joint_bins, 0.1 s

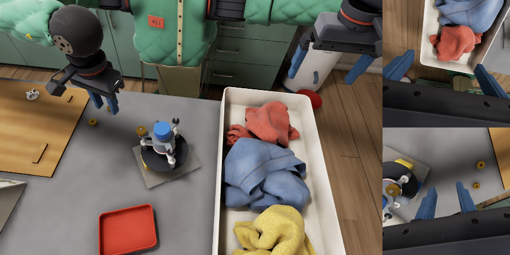R joints 117 38 -98 115 113 -90 93, 639 -68 1002, 0 -1 -100, -30 -96 1, 36. L joints 118 69 -83 113 114 -115 50, 593 414 1132, 0 0 -100, 0 -100 0, 110. Torso joints 455. Base. Camera 1002 172 1470, -57 -4 -82, -11 99 3

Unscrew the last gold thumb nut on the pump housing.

133 120 123 120 134 131 167 84 128 128 128 128 128 128 128 255 129 128 128 128
